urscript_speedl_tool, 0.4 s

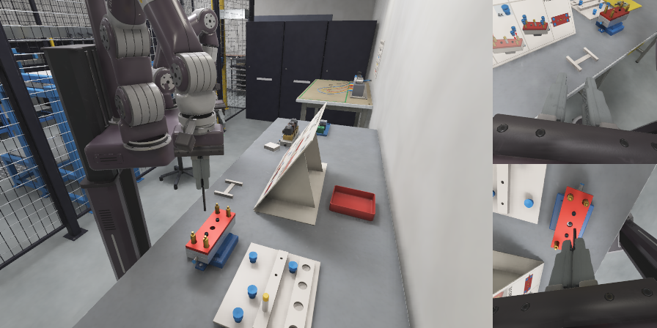R -93 286 462, -1 100 2, -99 -1 -12, 4. L -109 332 980, 32 45 -84, -93 0 -36, 24. Base. Camera 1353, 0 47 89, 100 0 0

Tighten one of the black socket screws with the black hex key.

speedl(in_tool([0.018, 0.000, 0.076, 0.02, 0.01, -0.06]), a=5) # right
rq_move(255) # right
speedl(in_tool([0.000, 0.000, 0.001, 0.00, 0.00, 0.00]), a=5) # left
rq_move(191) # left
set_base([0.000, 0.000, 0.000])
